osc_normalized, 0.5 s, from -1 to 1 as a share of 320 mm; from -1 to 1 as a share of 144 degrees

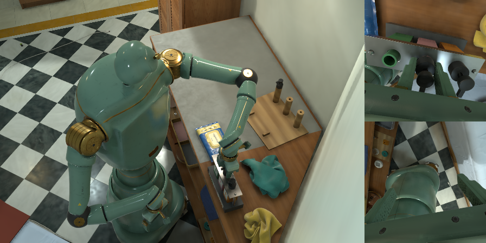R 301 -170 763, 0 0 -100, 0 -100 0, 110. L 454 118 950, 1 0 -100, 82 -57 1, 31. Base. Camera 873 -654 2423, -39 46 -79, 77 63 -2

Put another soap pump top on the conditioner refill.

[0.000, 0.000, 0.000, 0.000, 0.000, 0.000, -1.00, 0.006, -0.008, -0.004, 0.001, 0.001, -0.441, 1.00, 0.000, 0.000, 0.000]
